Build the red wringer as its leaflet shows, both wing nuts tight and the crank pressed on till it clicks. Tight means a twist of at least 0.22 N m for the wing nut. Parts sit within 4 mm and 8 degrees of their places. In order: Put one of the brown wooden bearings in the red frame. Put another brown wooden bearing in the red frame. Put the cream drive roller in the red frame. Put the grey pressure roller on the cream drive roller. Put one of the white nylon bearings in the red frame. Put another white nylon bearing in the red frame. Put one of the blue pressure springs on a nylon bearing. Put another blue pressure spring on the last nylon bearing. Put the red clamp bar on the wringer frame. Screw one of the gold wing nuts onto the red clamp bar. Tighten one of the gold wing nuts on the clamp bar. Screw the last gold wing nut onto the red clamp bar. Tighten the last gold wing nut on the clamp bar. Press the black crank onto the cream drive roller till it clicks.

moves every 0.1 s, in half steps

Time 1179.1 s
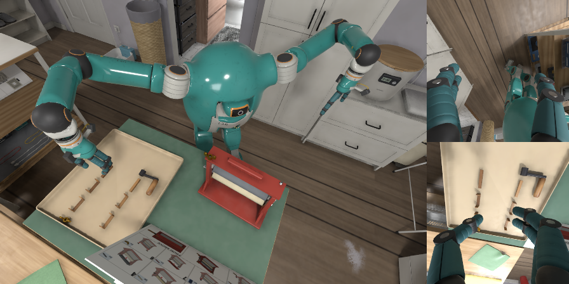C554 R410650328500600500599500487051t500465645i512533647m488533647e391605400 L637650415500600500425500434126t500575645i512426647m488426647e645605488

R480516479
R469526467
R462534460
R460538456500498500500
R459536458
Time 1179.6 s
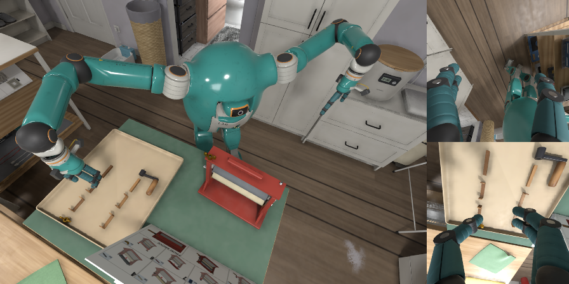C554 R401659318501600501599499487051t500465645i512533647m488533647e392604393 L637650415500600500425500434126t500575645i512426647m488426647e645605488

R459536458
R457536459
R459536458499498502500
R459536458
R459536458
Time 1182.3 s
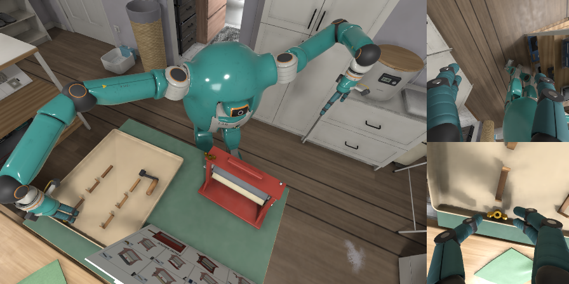C554 R379684298500600500599500487054t500464646i512535647m488535647e401611368 L637650415500600500425500434126t500575645i512426647m488426647e645605488

hold
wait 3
R500502500
R498506499
R498510499
R500512500
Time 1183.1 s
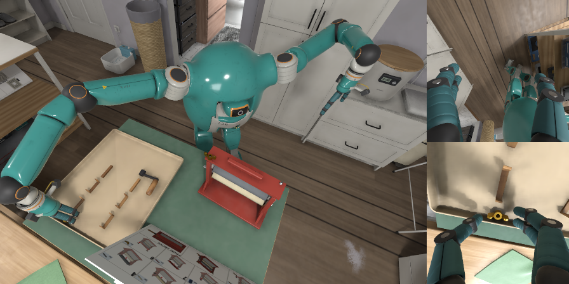C554 R379686298500600500599500487054t500464646i512535647m488535647e401612368 L637650415500600500425500434126t500575645i512426647m488426647e645605488

R500512500
R500512500
R500510500
R500510500
hold
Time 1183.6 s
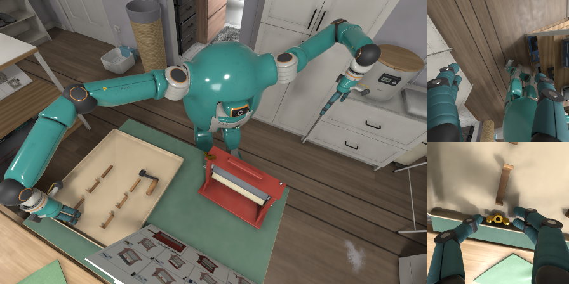C554 R379689298500600500599500487054t500464646i512535647m488535647e401613367 L637650415500600500425500434126t500575645i512426647m488426647e645605488

hold
Rt500500499
hold
Rt500504500i500496500m500496500
Rt500510500i500490500m500490500
Rt500503500i500497500m500497500
Rt500507499i500494499m500494499
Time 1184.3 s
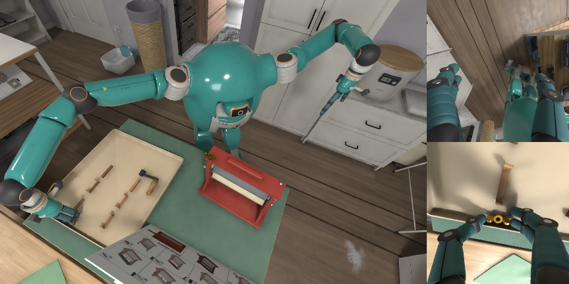C554 R379689298500600500599500487042t500470645i512529647m488529647e401613367 L637650415500600500425500434126t500575645i512426647m488426647e645605488

Rt500511497i500491498m500491498
Rt500501500i500499500m500499500
Rt500502500i500499500m500497500
Rt500505499i500498500m500493499
Rt500509498i500494499m500491498
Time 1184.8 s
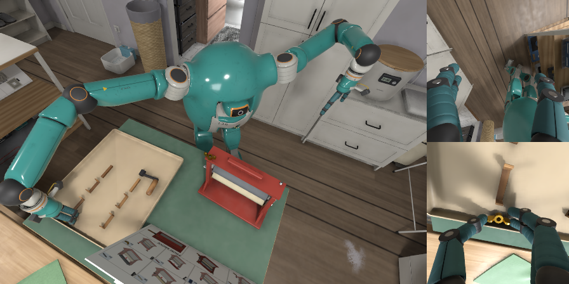C554 R379689298500600500599500487035t500474645i512524646m488528646e401613367 L637650415500600500425500434126t500575645i512426647m488426647e645605488

hold
Rt500510498i500495499m500489498
Ri500496499m500488498
hold
Rt500506498i500499500m500490498
Rt500504499i500502501m500491498
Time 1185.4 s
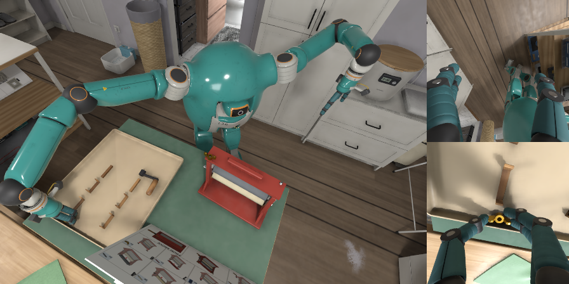C554 R379689298500600500599500487030t500476645i512517645m488529647e401613367 L637650415500600500425500434126t500575645i512426647m488426647e645605488

Rt500502499i500504501m500493498
Rt500502500i500504501m500493499
Rm500492498
Rt500507498i500499500m500490498
Rt500510497i500496499m500489498
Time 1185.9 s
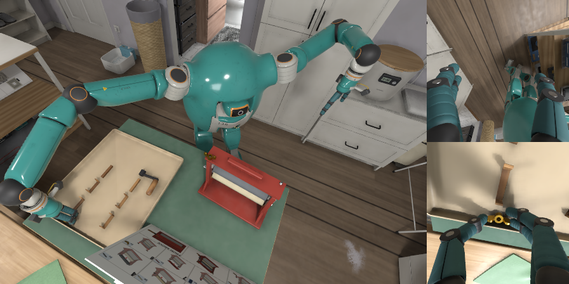C554 R379689298500600500599500487033t500474646i512521646m488528647e401613367 L637650415500600500425500434126t500575645i512426647m488426647e645605488

hold
Rm500488497
hold
hold
R500496500
R502490501
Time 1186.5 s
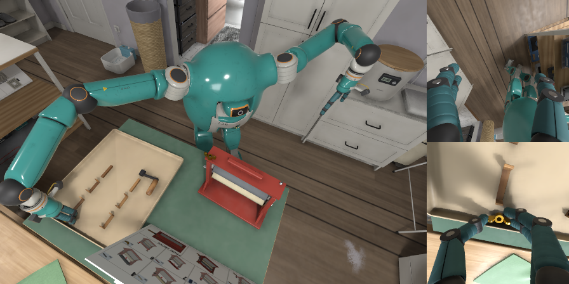C554 R379688298500600500599500487031t500475645i512517645m488528647e401613367 L637650415500600500425500434126t500575645i512426647m488426647e645605488

R502482501
R502478501
R503476502
R503476502
R504474505
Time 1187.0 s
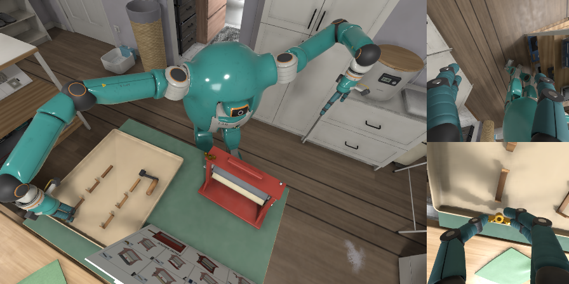C554 R379683299500600500599500487031t500475645i512517645m488528647e400611369 L637650415500600500425500434126t500575645i512426647m488426647e645605488

R504476505
R505478503
R505480503
R503484502
R503490502
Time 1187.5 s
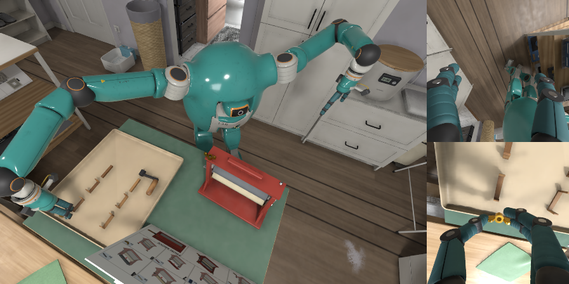C554 R380677300500600500599500487030t500475645i512517645m488528647e399609372 L637650415500600500425500434126t500575645i512426647m488426647e645605488

hold
hold
hold
R508490506500494500500
R520478513500490500500
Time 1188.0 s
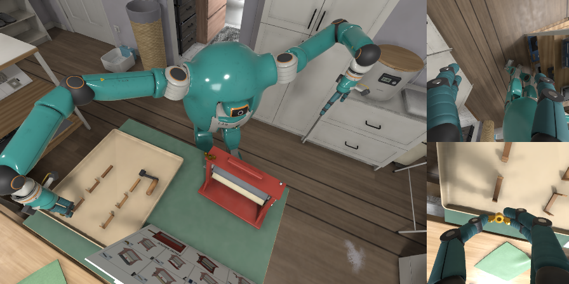C554 R382675301500600500599500490030t500475645i512517645m488528647e399608373 L637650415500600500425500434126t500575645i512426647m488426647e645605488

R533464520500486500500
R542456523500480500500
R544454527500478500500
R546454528501480498500
R545454526501480498500
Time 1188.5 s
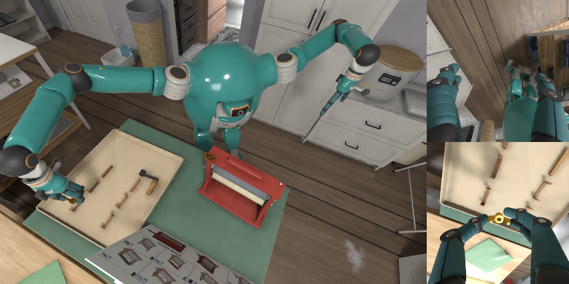C554 R394663308500600500600500508030t500475645i512517645m488528647e396605382 L637650415500600500425500434126t500575645i512426647m488426647e645605488

R545454526500478500500
R545454526500478500500
R545454526501480498500e494502516
R547456524501480498500e495504511
R548458522501478498500
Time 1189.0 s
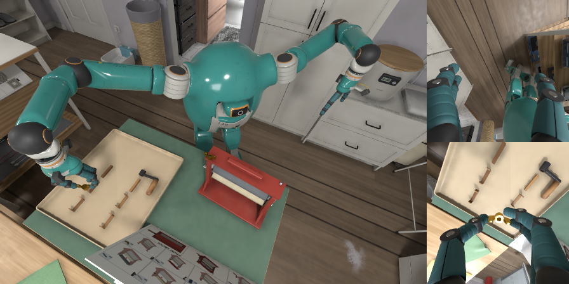C554 R406650315500600500596500528030t500475645i512517645m488528647e394604388 L637650415500600500425500434126t500575645i512426647m488426647e645605488

R551462517503476499500
R556466514502476501500
R561470510500476500500
R565474507501476498500
R566476506501476498500
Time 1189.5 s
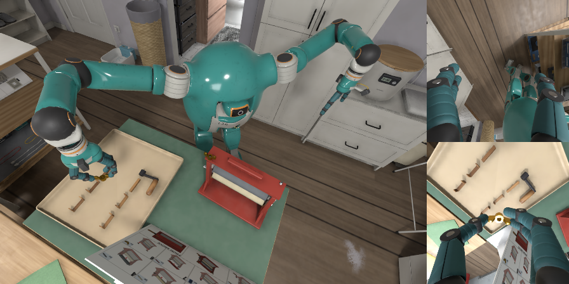C554 R423642318500600500587500549030t500475645i512517645m488528647e395603386 L637650415500600500425500434126t500575645i512426647m488426647e645605488

R564476505500476500500
R564474505500476500500
R567474504501476498500
R566474506501476498500
R566474506500476500500
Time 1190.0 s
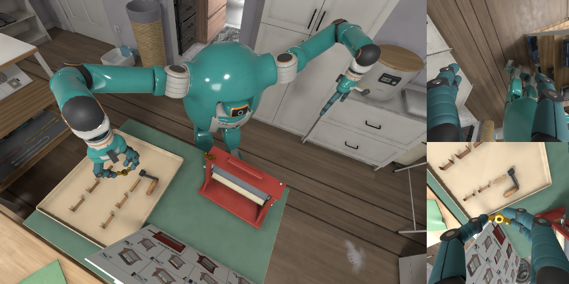C554 R441635320500600500574500568030t500475645i512517645m488528647e399601378 L637650415500600500425500434126t500575645i512426647m488426647e645605488

R564476505500476500500
R564476505501476498500
R564474505501476498500
R564474505500476500500e530480467
R565474503500476500500
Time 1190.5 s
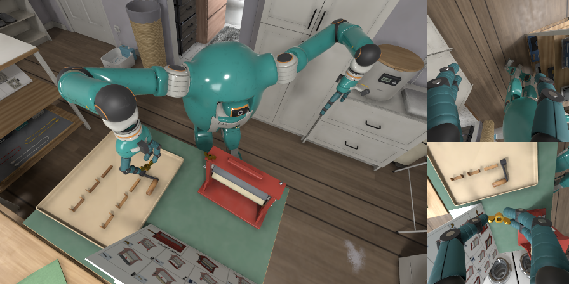C554 R459628321500600500556500583030t500475645i512517645m488528647e406598368 L637650415500600500425500434126t500575645i512426647m488426647e645605488

R566474506500476500500
R564476505500476500500
R564478505501474498500
R567482501501474498500
R568486500498474499500
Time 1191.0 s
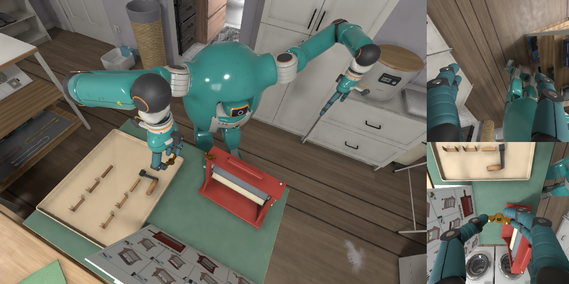C554 R477622322500600500535500594030t500475645i512517645m488528647e416593358 L637650415500600500425500434126t500575645i512426647m488426647e645605488

R570492496498474499500
R569498494500474500500e547486469
R569502491500472500500
R570500492500472500500
R569500494500472500500
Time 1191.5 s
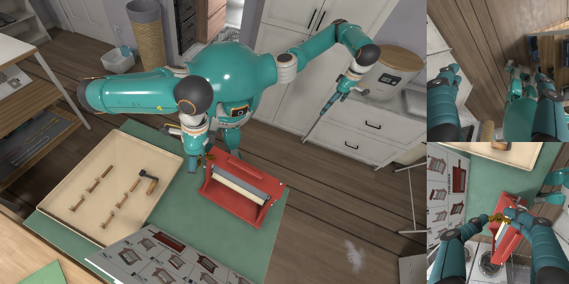C554 R496621321499600500509500600030t500475645i512517645m488528647e431590349 L637650415500600500425500434126t500575645i512426647m488426647e645605488

R569502494501472498500
R569502494499472497500e556482482
R568502492498472499500e556476489
R568500492498472499500t500507499m500487497e558486486
R570502492500472500500e567498480
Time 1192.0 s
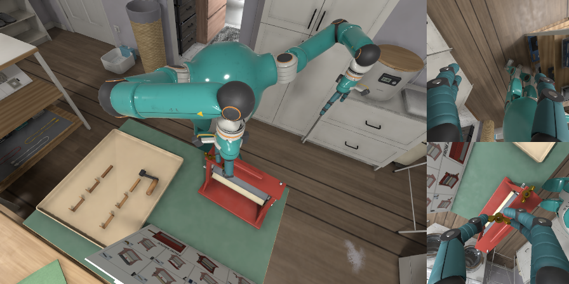C554 R515622319500600500482500598031t500475645i512517645m488528647e446587343 L637650415500600500425500434126t500575645i512426647m488426647e645605488

R570500492498472499500e567498482
R569504491500472500500e565502486
R568502492500472500500e564500490
R568504492498472499500e565500493
R568506492498474499500
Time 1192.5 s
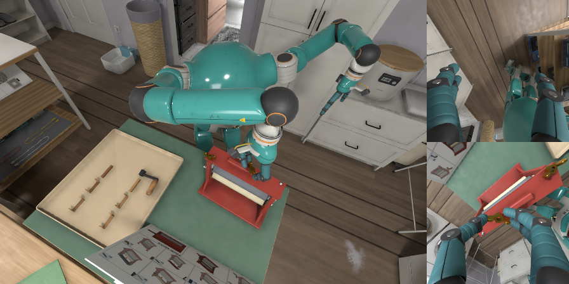C554 R534623317500600500456500590031t500475646i512517645m488528647e465587340 L637650415500600500425500434126t500575645i512426647m488426647e645605488

R568508492500474500500
R568508492498474499500
R568512492498474499500
R563512492500476500500
R558510493500478500500
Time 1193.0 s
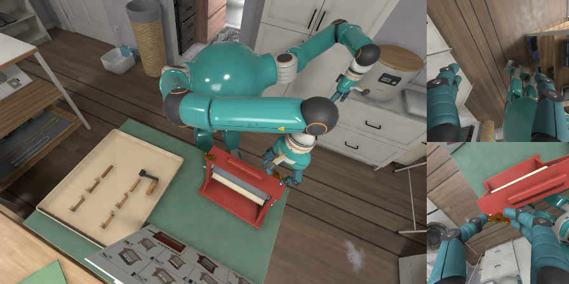C554 R552625315499600501436499577031t500475646i512517645m488528647e485590340 L637650415500600500425500434126t500575645i512426647m488426647e645605488

R542508495498484499500
R528504497498490499500e530498508
R514502497498494499500e513496506
R506500499
hold
